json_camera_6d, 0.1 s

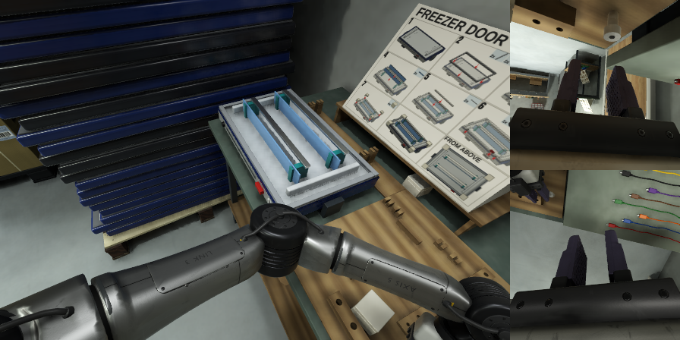R 331 306 48, 27 41 87, 72 52 -47, 25. L 271 354 409, -40 86 32, 68 52 -52, 33. Base. Head 44 48. Camera 623, 0 -67 -74
{"right": {"position": [0.331, 0.306, 0.048], "rotation": [0.638, -0.755, 0.152, 0.720, 0.515, -0.465], "gripper": 0.025}, "left": {"position": [0.271, 0.354, 0.409], "rotation": [0.610, -0.013, 0.792, 0.682, 0.518, -0.516], "gripper": 0.033}, "base": [0.000, 0.000, 0.000], "head": [0.761, 0.840]}

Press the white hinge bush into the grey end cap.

{"right": {"position": [0.331, 0.306, 0.048], "rotation": [0.638, -0.755, 0.152, 0.720, 0.516, -0.464], "gripper": 0.025}, "left": {"position": [0.275, 0.369, 0.412], "rotation": [0.613, 0.001, 0.790, 0.655, 0.559, -0.508], "gripper": 0.033}, "base": [0.000, 0.000, 0.000], "head": [0.759, 0.840]}
